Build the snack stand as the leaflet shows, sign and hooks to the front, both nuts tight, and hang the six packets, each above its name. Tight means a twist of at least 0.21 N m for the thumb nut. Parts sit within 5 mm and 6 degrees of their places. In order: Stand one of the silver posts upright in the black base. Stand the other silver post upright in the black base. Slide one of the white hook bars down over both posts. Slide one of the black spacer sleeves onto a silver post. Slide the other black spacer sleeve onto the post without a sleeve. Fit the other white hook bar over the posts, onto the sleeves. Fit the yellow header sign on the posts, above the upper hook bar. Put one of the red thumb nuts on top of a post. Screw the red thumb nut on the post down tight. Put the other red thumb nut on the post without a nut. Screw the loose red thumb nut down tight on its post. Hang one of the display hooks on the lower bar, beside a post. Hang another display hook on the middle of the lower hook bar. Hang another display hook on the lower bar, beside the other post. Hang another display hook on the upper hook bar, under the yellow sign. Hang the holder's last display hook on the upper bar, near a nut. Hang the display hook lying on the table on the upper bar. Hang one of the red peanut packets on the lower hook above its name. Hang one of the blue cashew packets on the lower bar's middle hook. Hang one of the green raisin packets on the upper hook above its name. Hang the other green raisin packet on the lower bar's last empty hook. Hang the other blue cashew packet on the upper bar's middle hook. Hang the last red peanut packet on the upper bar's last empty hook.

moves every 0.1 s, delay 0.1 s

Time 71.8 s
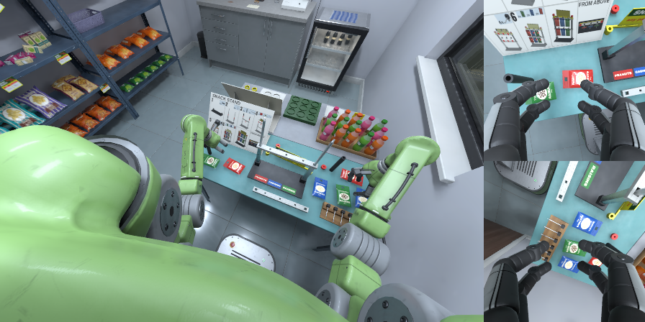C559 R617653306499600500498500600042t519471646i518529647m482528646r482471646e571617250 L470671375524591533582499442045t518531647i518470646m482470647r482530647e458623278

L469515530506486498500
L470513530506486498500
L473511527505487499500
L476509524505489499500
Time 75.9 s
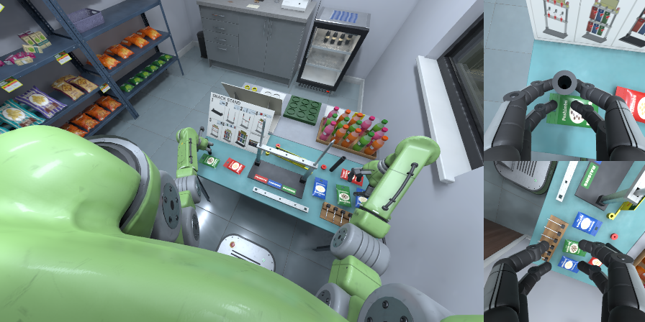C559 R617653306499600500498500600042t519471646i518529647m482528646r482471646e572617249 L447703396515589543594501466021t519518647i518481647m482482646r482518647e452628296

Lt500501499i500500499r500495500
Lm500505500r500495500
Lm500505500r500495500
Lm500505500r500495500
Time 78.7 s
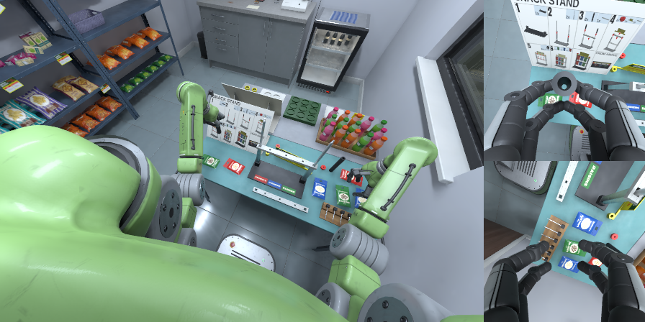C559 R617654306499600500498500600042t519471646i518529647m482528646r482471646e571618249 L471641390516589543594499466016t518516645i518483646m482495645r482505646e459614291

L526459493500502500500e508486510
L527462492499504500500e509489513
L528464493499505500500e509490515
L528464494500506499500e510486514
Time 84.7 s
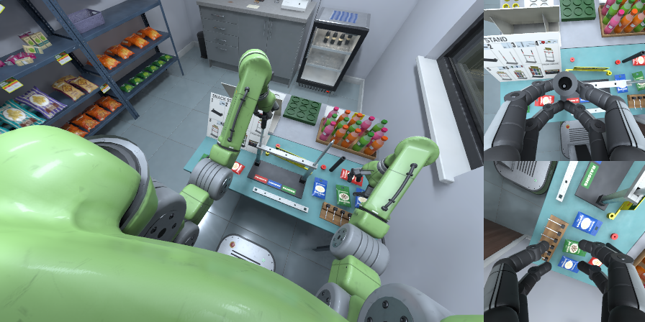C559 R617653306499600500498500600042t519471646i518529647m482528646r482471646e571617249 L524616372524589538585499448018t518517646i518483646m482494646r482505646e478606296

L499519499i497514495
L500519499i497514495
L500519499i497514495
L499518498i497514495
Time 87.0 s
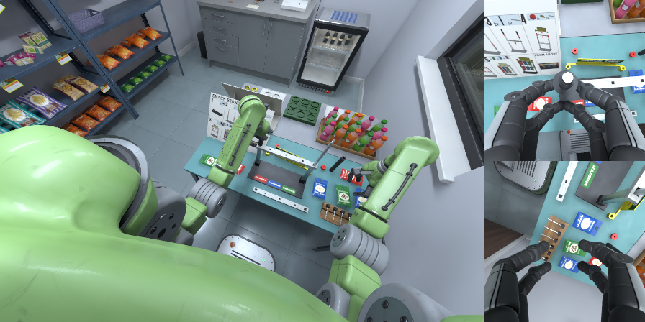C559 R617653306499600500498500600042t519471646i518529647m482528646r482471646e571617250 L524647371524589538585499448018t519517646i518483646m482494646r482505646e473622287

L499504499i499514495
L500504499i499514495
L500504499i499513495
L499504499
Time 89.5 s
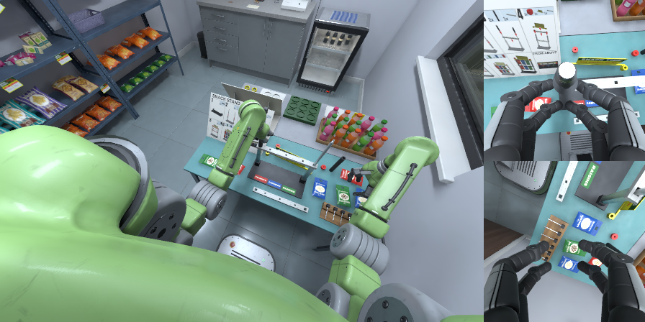C559 R617653306499600500498500600042t519471646i518529647m482528646r482471646e571617250 L524651371524589538585499448030t518523646i518477646m482488646r482511646e472623286

Lt500501500i500499500r500509500
Lt500499500r500504500
hold
hold
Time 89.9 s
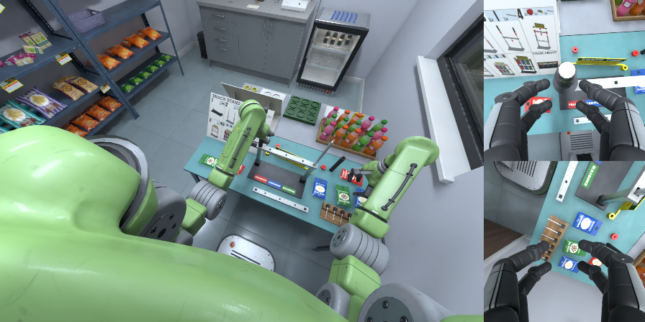C559 R617653306499600500498500600042t519471646i518529647m482528646r482471646e571617250 L524651371524589538585499448040t518528646i518472646m482473647r482527647e472623286

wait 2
L495500492t500497500i500503500m500504500r500496500
L490500484t500495500i500504500
L484500475i500504500m500504500r500496500
L478500470500499500500t500497499i500505499m500506498r500495498
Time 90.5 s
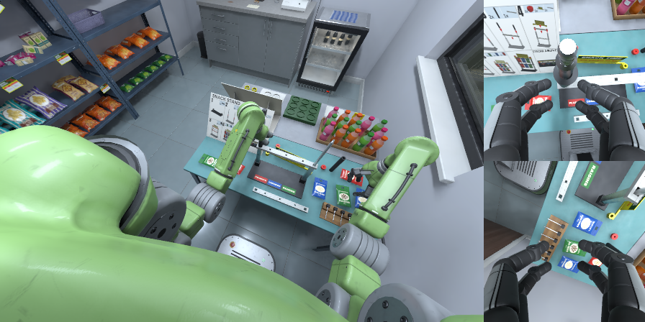C559 R617653306499600500498500600042t519471646i518529647m482528646r482471646e571617249 L522651368524589538585500448035t518525646i518474646m482475647r482525647e471624283

L472500474500498500500t500491497i500514496m500515495r500486495
L468502482499497501500t500499500i500501500m500502500r500498500
L464505489499496501500t500502502m500495502r500504502
L462506493500495501500t500505502
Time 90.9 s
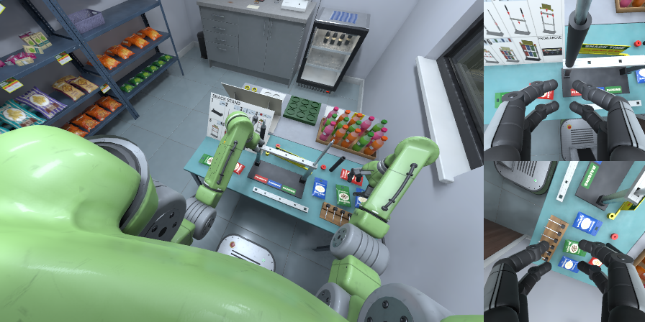C559 R617653306499600500498500600042t519471646i518529647m482528646r482471646e571617250 L511651359523589539587500450019t518518645i518483644m482485644r482516644e464626273

L464505495500495500500i500497501
L469503496500496500500
L477502497500497501500
L483502498500498501500
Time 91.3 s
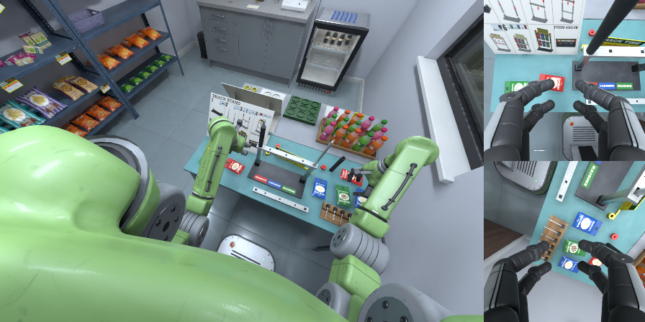C559 R617653306499600500498500600042t519471646i518529647m482528646r482471646e571617250 L497653357521589540590499456030t518523647i518477646m482477647r482523647e459627265

L491501499
hold
hold
hold
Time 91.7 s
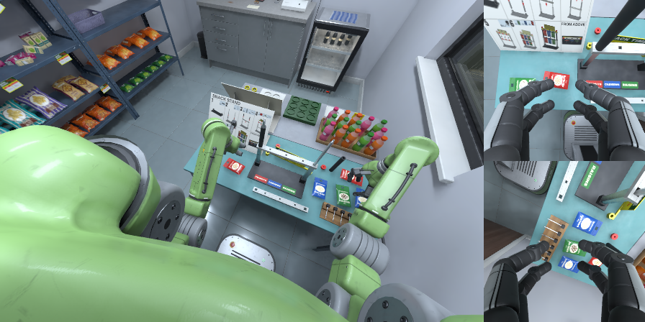C559 R617653306499600500498500600042t519471646i518529647m482528646r482471646e572617250 L492654357519589541590500457030t518523647i518477646m482477647r482523647e459627264

hold
hold
Le501503503
hold
Le501505505
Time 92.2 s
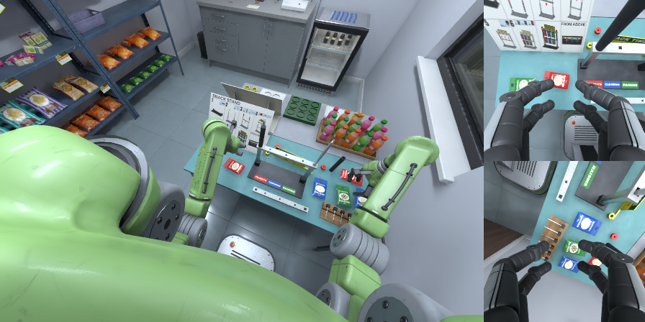C559 R617653306499600500498500600042t519471646i518529647m482528646r482471646e571617250 L492654357519589541590500457030t518523647i518477646m482477647r482523647e459627264

hold
hold
hold
B500498500
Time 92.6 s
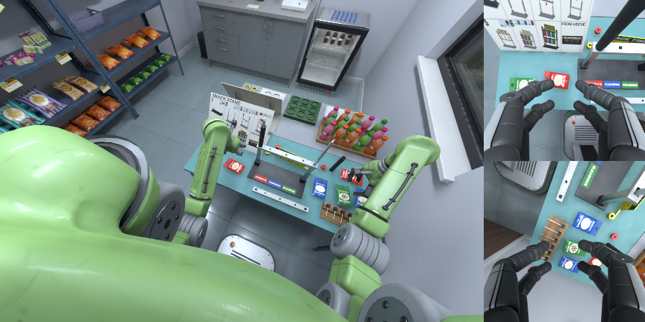C559 R617653306499600500498500600042t519471646i518529647m482528646r482471646e571617250 L492653357519589541590500457030t518523647i518477646m482477647r482523647e459628265

B501490500
B501477500
B502464501
B502454501
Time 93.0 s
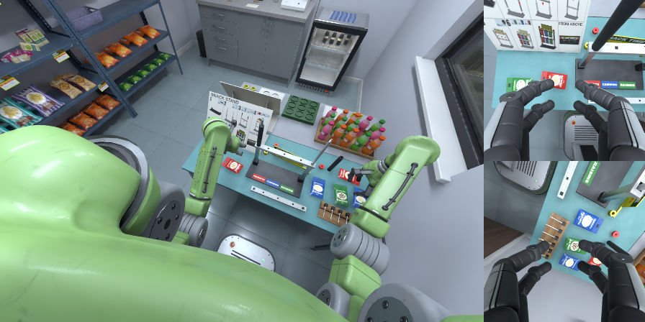C559 R618652306500600500498500600042t519471646i518529647m482528646r482471646e573617249 L494654357520589540590499457030t518523647i518477646m482477647r482523647e460628264

B503448501
B503444500
B503444500
B502447501
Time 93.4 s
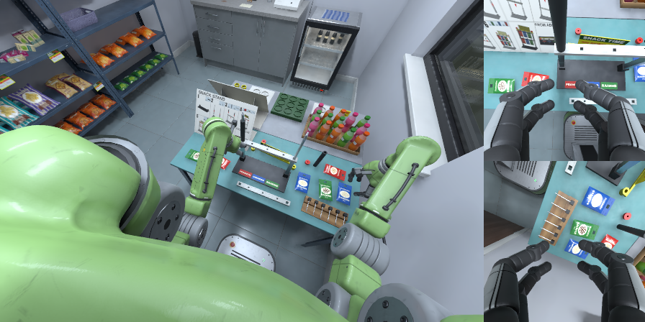C559 R617653306499600500498500600042t519471646i518529647m482528646r482471646e568617251 L492653357519589541590500457030t518523647i518477646m482477647r482523647e455628266

B502453501
B502462501
L496500500 B502473500
B501486500
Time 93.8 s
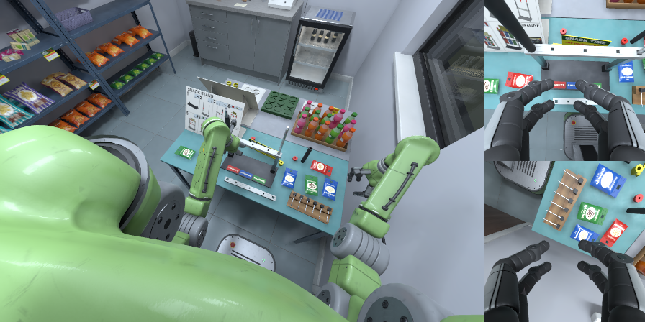C559 R616653307499600500498500600042t519471646i518529647m482528646r482471646e568617251 L491653357519589541590501457030t518523647i518477646m482477647r482523647e456628266

B503495500
B511499500
B523498500
B534496500
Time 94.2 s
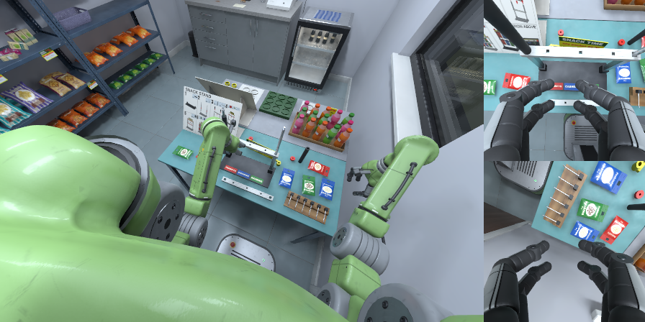C559 R617652307500600500498500600042t519471646i518529647m482528646r482471646e572617251 L492653358519589541590500457030t518523647i518477646m482477647r482523647e460628266

B543494501
B549493501
B551492500
B550492500
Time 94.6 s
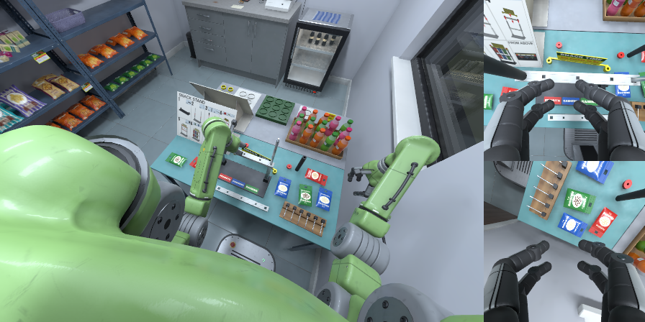C559 R617653306499600500498500600042t519471646i518529647m482528646r482471646e570617248 L492653357519589541590500457030t518523647i518477646m482477647r482523647e457628263

B547493501
B540495501
B531496500
B521497500
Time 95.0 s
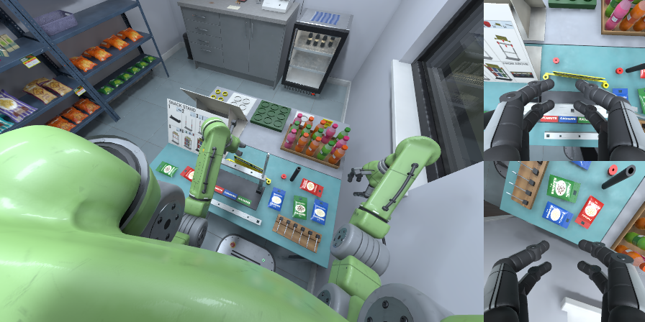C559 R616653305499600500498500600042t519471646i518529647m482528646r482471646e570617247 L492653356519589541590500457030t518523647i518477646m482477647r482523647e457628262

B510499500
hold
hold
hold
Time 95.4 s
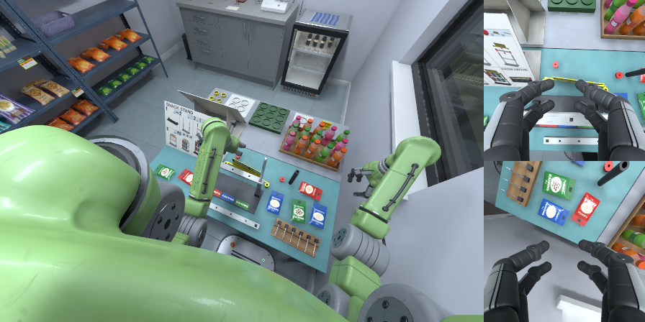C559 R616653305499600500498500600042t519471646i518529647m482528646r482471646e570617249 L492653356519589541590500457030t518523647i518477646m482477647r482523647e458628263

hold
hold
hold
hold
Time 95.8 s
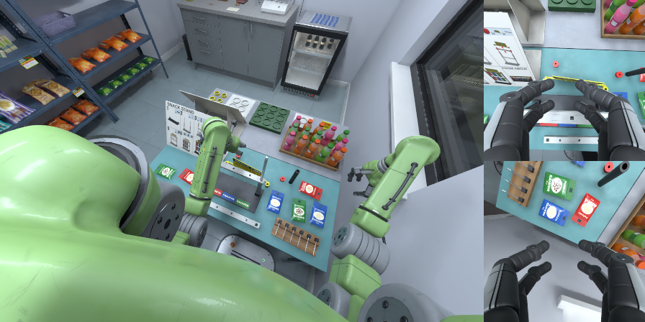C559 R617653306499600500498500600042t519471646i518529647m482528646r482471646e572617250 L492653357519589541590500457030t518523647i518477646m482477647r482523647e459628265

hold
hold
R496498500501504501500t500501500i500497500m500498500r500502500 L499500501499500500500t500498499i500502499m500503499r500497499
R493499504502508501500t500505499i500491498m500492498r500507498e498495499 L499502505498500501500t500494498i500507498m500508498r500492498e502500506
